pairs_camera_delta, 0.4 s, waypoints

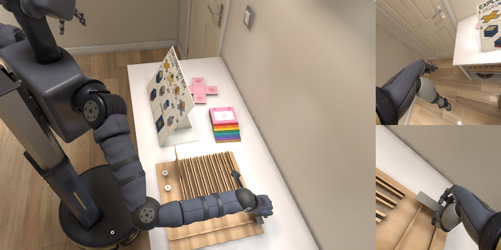R 264 333 984, -6 63 78, 96 -17 21, 10, tips 17 29 107, 18 63 108, 6 45 64, -10 42 58, -22 41 52. L -541 -460 1176, -6 63 78, -66 56 -50, 96, tips 15 12 123, 21 -106 124, 4 -106 125, -13 -107 122, -28 -104 102. Base. Camera 1002, 6 -63 -78

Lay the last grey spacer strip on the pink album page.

R: position x=+26 y=-43 z=-1 rotation rx=+0.4 ry=-9.3 rz=-12.2 grip=-10 thumb thumb_x=+0 thumb_y=+1 thumb_z=-2 index index_x=+1 index_y=-4 index_z=-2 middle middle_x=+0 middle_y=+0 middle_z=+1 ring ring_x=+0 ring_y=+0 ring_z=+0 little little_x=+1 little_y=-1 little_z=+1 | L: position x=+0 y=+0 z=+0 | base forward=+0 left=+0 turn_left=+0.0
